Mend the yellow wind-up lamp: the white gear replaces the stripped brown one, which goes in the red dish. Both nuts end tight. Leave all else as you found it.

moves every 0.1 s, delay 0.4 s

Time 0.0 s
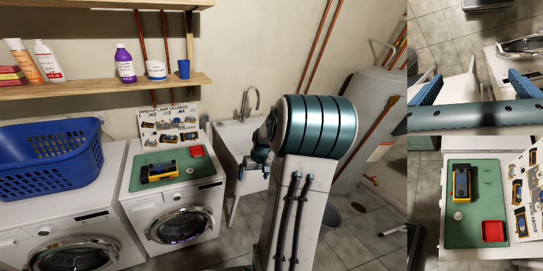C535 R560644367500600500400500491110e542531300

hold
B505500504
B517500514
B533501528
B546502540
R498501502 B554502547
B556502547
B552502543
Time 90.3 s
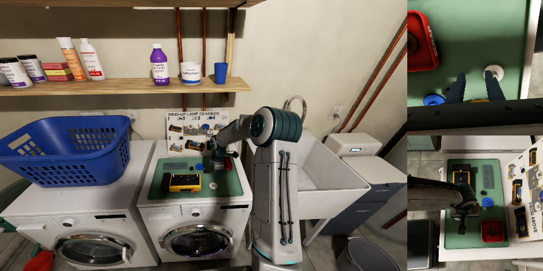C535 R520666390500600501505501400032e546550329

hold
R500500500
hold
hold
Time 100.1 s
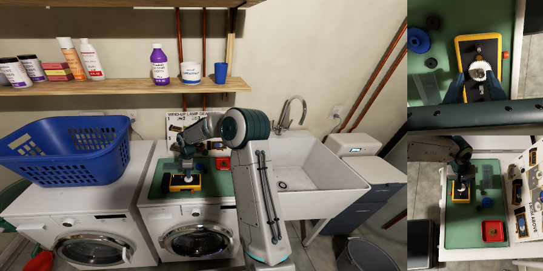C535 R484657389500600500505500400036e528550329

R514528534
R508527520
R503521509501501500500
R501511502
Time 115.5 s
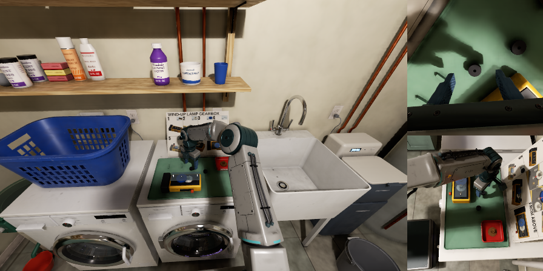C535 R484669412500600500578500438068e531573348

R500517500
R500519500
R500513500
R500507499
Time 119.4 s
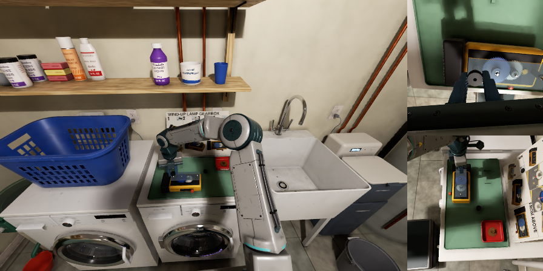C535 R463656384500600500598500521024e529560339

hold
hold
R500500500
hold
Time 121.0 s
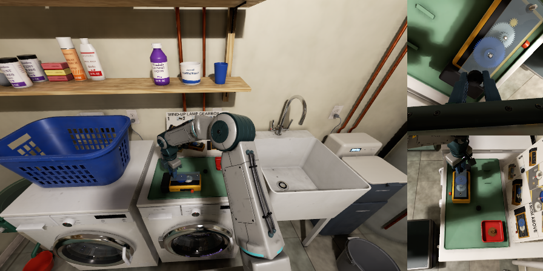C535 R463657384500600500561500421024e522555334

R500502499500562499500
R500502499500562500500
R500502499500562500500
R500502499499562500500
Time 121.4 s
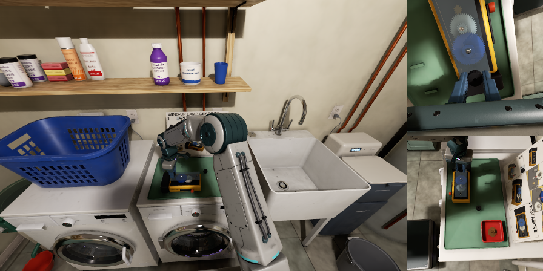C535 R463657384499600500476500403024e515552329

R500502499499562500500
R500502499499562500500
R499502499499563500500
R499502498500563500500
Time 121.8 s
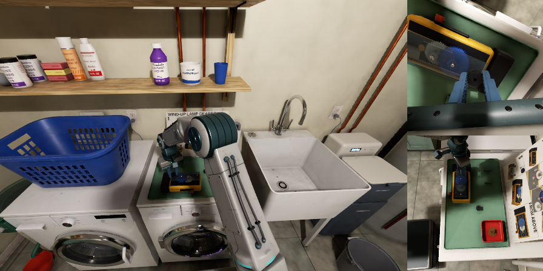C535 R463657384500600500409500458024e508551324

R499502498500562500500
R499502499499562501500
R499502499500562501500
R499502499500562500500
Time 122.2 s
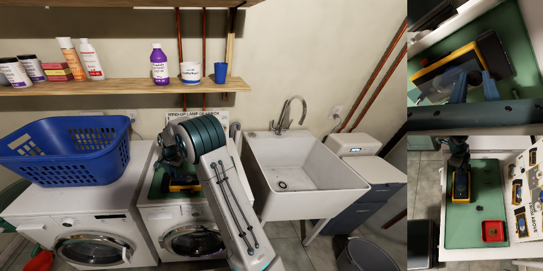C535 R463657384500600500411500546024e501551320

R498502499499562500500
R498502499500558500500
R498502499500537500500
R498502499500514501500
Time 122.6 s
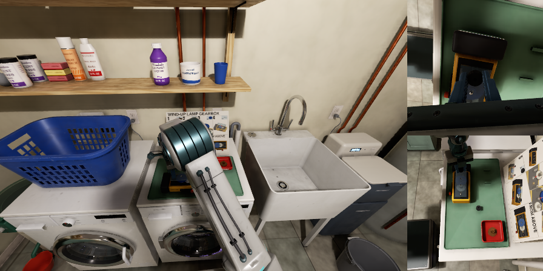C535 R463657384500600500480500598024e494551316

hold
R498501499500500500500
hold
hold
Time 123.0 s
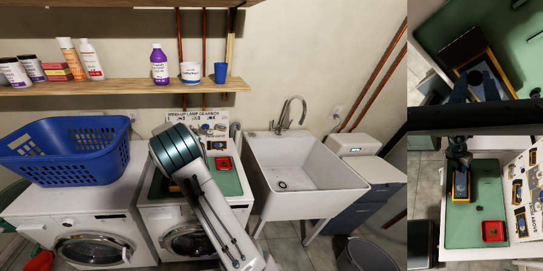C535 R463657384500600500545500589024e488553313

R500500500500500500500
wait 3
R499501499500491500514
R498501499500480500509
R499501500500464500500
R500500500500450500500
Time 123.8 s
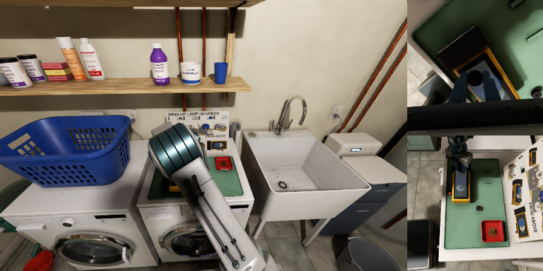C535 R464657384500600500546499589024e488553312

R501500500500442500500
R500500500500441500500
R500500500500441500500
R500500500500441500500
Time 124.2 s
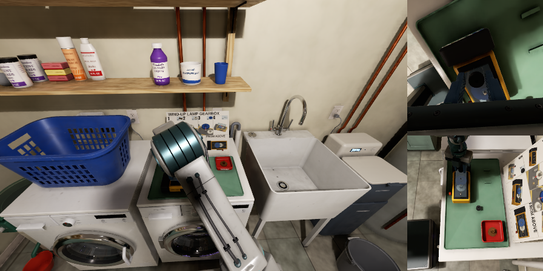C535 R463658384500600500519500598033e490552314

R501500500500441500500
R501500500500441500500
R500500500500440500500
R500500500500440500500
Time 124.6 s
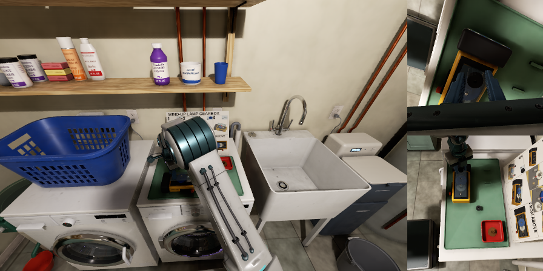C535 R463658384500600500439500579033e497551317

R500500500500441499500
R501500500500441499500
R500500500500441500500
R501500500500441500500
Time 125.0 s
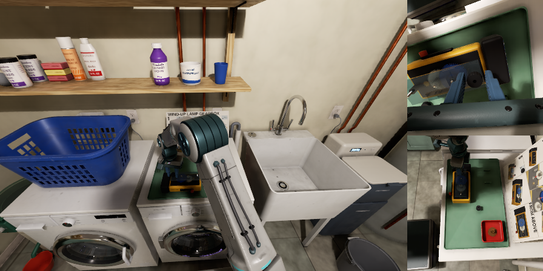C535 R463658384500600500400500505033e503551321

R501500500500441500500
R500500500500441500500
R500500500500441500500
R500500500500441500500
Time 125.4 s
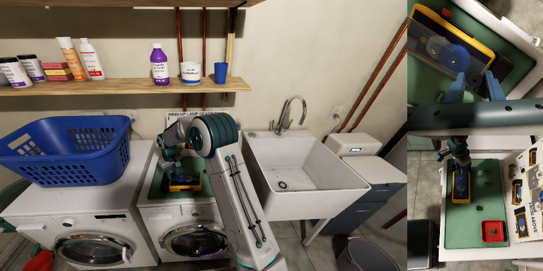C535 R463658384500600500439500421033e511552326

R500500500500441500500
R500500500500441500500
R500500500500441500500
R500501500500441500500
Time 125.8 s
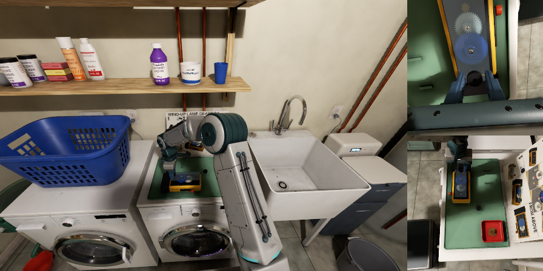C535 R463658384500600500510500400033e516553330

R501500500500441500500
R500500499500444500500
R500500499500464500500
hold
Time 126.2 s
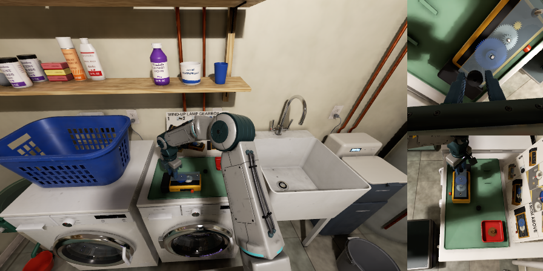C535 R463658384500600500582500442033e522556334

R500500500
hold
R500500500500502500481
R500500500500508500500
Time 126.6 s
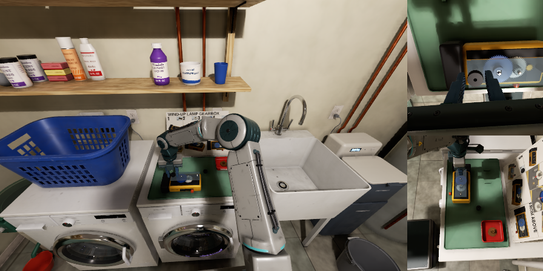C535 R463658384500600500599500512033e528559338

R500500500500518500500
R500500500500536500500
R500500500500552500500
R500500500500560500500
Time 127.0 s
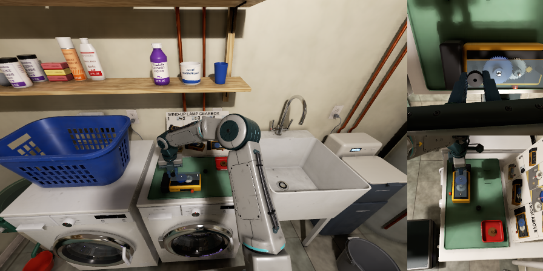C535 R463658384500600500599500511024e528559338

R500500500500562500500
R500499500500562500500
R500499500500562500500
R500499500500562500500
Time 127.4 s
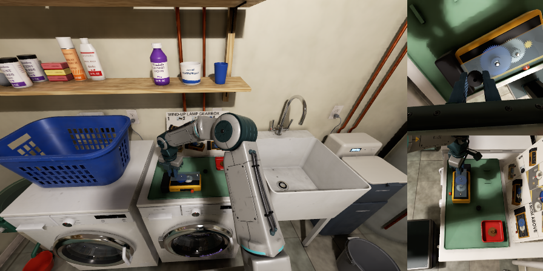C535 R463658384500600500584500445024e522556334

R500499499500562500500
R501499499500562500500
R501499499500562500500
R500499499500562500500
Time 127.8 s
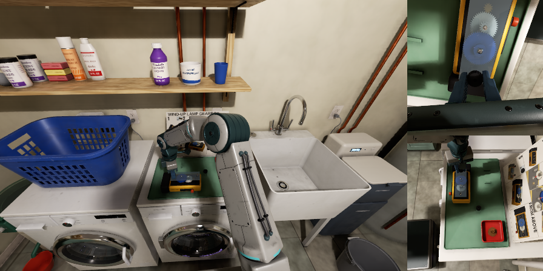C535 R463658384500600500509500400024e516553330

R500499499500562500500
R500499499500561500500
R500499499500561500500
R500499499500562500500
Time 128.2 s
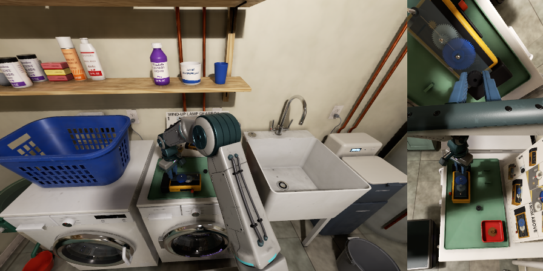C535 R463658384500600500428500431024e509551325

R500499499499562500500
R499499499499562500500
R499499499499561500500
R499499499500561500500
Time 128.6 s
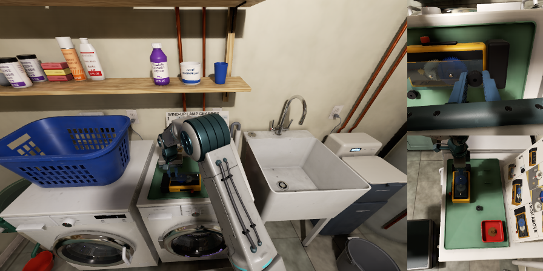C535 R463658384500600500400500502024e504551322

R499499499500562500500
R499499499499562500500
R498499499499562500500
R498499500499562500500
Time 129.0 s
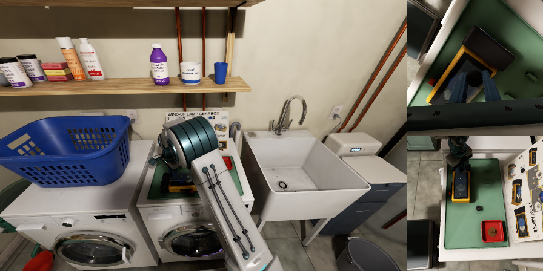C535 R463658384500600500439500579024e497551318

R498499500500557500500
R499499500500537500500
hold
hold
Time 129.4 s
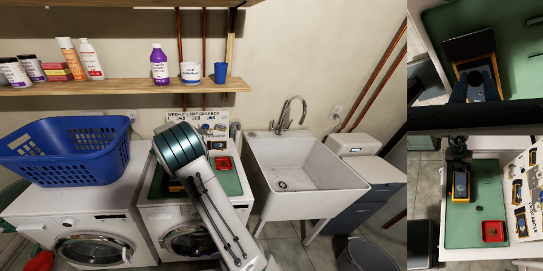C535 R463658384500600500524500597024e490552313

hold
R500499500500491500515
R500499500500481500509
R501500500499464500500
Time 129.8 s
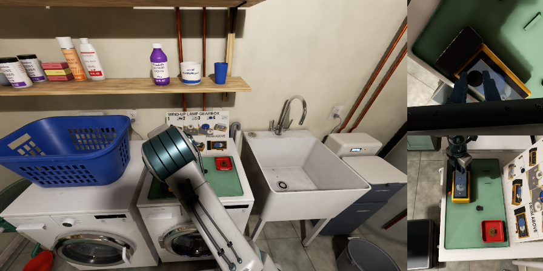C535 R463658384500600500564499577024e485554311

R500500500499449500500
R501500500500442500500
R501500500500441500500
R501500500500441500500
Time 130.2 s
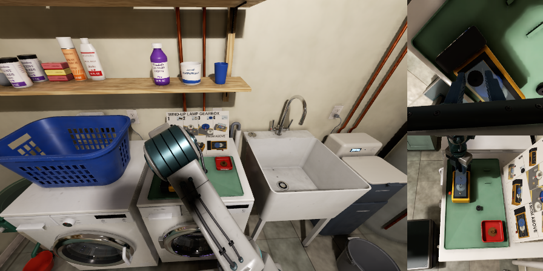C535 R463658384500600500540500592033e488553312

R500500500500441500500
R500500499500441500500
R500500500500440500500
R500500501500440500500e520499512
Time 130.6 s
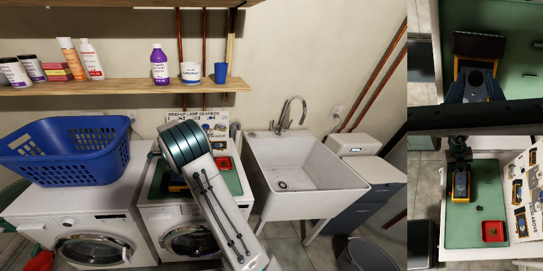C535 R463658384501600500468500595033e493552315

R500500500500441500500
R501499500500441500500
R500500500500441500500
R500500500500441500500
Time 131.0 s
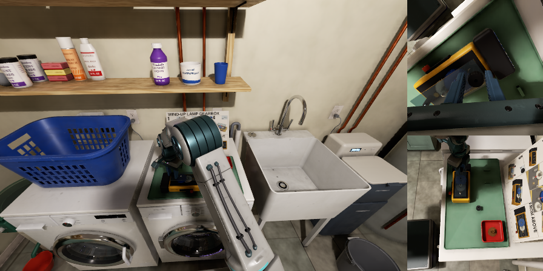C535 R463658384500600500404500526033e501551320

R501500500500441500500
R501500500500441500500
R500500500500441500500
R500500500500441499500
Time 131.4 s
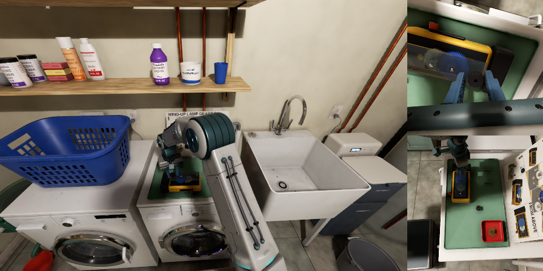C535 R463658384500600500411500454033e507551324

R500500500500441499500
R500500499500441500500
R500500500500441500500
R501500500500441500500
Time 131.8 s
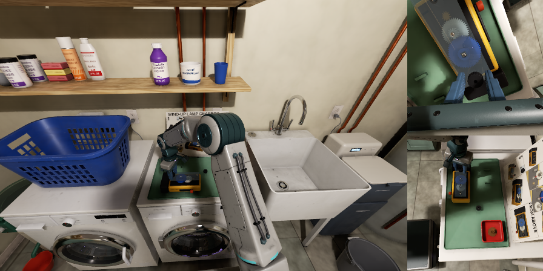C535 R463658384500600500488500401033e515553329

R500500500500441500500
R500500500500441500500
R500500500500444500500
R500501500500464500500
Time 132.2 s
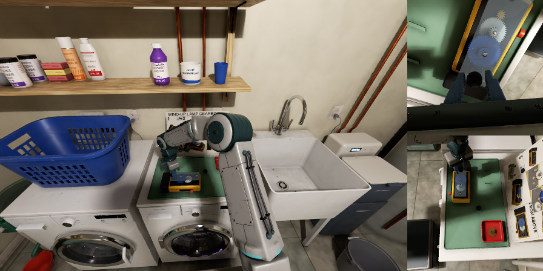C535 R463658384500600500559500419033e519554332

hold
hold
hold
R501500500500508500481
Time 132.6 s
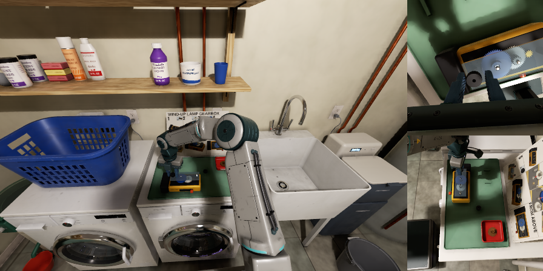C535 R463658384500600500600500490033e526558337

R500499500500519500500
R501499500500537500500
R501499500500553500500
R501499500500561500500
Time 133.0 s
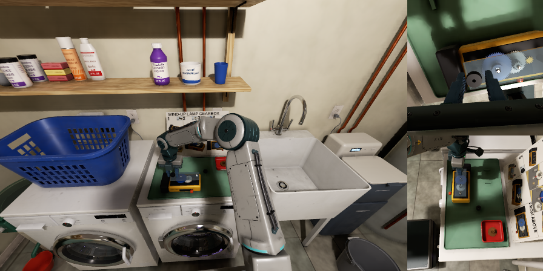C535 R463658384500600500600500491028e526558337

R500499500500562500500
R500499500500562500500
R500499500500562500500
R500499500500562500500
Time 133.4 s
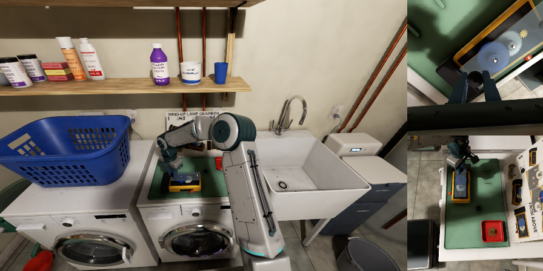C535 R463658384500600500577500436024e523556335

R500499500500562500500
R500499500500562500500
R500499500500562500500
R500499500500562500500
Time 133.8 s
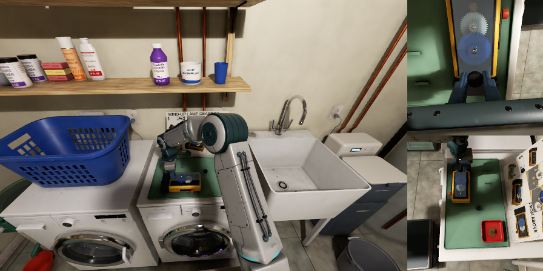C535 R463658384500600500498500400024e516553330

R500499500500562500500
R500499500500562500500
R500499500500562501500
R500499500500562501500
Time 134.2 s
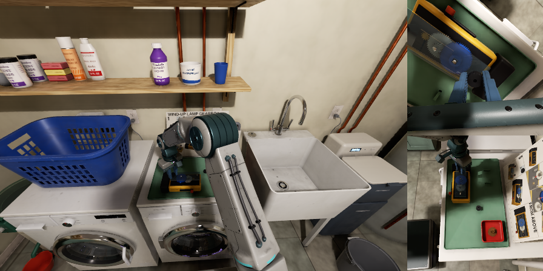C535 R463658384500600500414500449024e507551324

R500499500500562500500
R500499500500562500500
R500499500500561500500
R500499500500561500500
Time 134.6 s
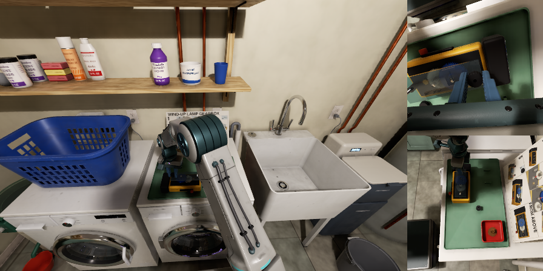C535 R463658384500600500403500525024e502551321

R500499500500562500500
R500499500500562500500
R500499500500558500500
R500499499500537500500
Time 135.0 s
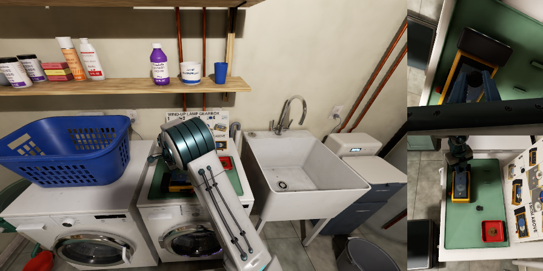C535 R463658384500600500459500591024e495552317

R500499499500514500500
hold
R500499500500500500500
R500499500500499500515
